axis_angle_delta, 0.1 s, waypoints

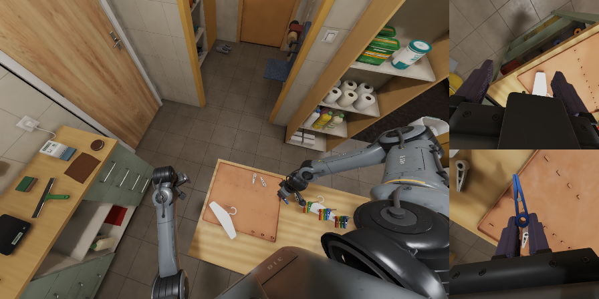R 149 -372 152, -8 10 -99, -11 99 11, 18. L 453 96 266, 0 0 -100, 0 -100 0, 94. Base. Camera 211 -30 1042, 35 -21 -91, -51 -86 0

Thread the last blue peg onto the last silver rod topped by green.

right position: -3.0 -3.9 1.7; rotation: 0.04 0.20 -0.98 18.7; gripper: 0.9
left position: 0.0 0.0 0.0; rotation: 0.79 -0.52 -0.33 0.1
base: 0.0 0.0 0.1
